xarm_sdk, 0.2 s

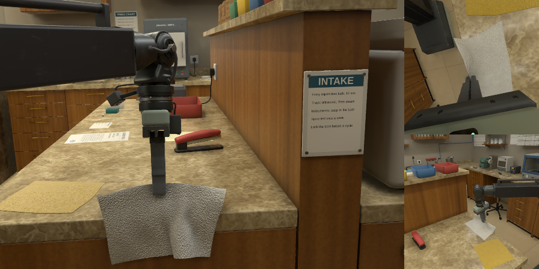R 488 598 948, 0 -20 -98, -1 98 -20, 2. Camera 523 -134 1207, 6 98 -21, 100 -7 -3
arm.set_servo_cartesian([487.5, 597.7, 948.5, -168.7, -0.3, -179.7])
arm.set_gripper_position(17)

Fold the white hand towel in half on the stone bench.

arm.set_servo_cartesian([487.2, 599.0, 958.4, -160.1, -0.3, -179.7])
arm.set_gripper_position(3)
